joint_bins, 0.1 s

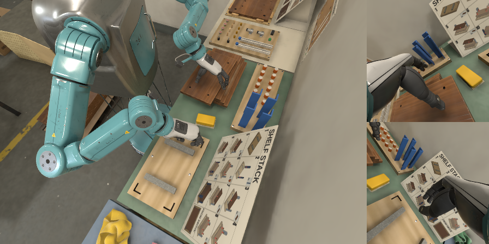R joints -19 57 28 141 51 -81 30, 350 -370 214, 0 0 -100, 100 0 0, 21, tips 15 28 124, 21 64 126, 4 64 125. L joints 68 5 -85 106 26 -93 85, 410 -88 169, 2 -7 -100, -98 18 -3, 96, tips 15 12 123, 21 -106 124, 4 -106 125. Torso joints 362. Base. Camera 404 -595 808, -12 44 -89, 99 14 -6

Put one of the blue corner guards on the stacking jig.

151 139 103 125 125 126 144 39 127 122 130 128 134 130 128 131 129 126 140 133 138 130 129 121 255 128 128 128 128 128 128 128 128 128 128 128 128 128
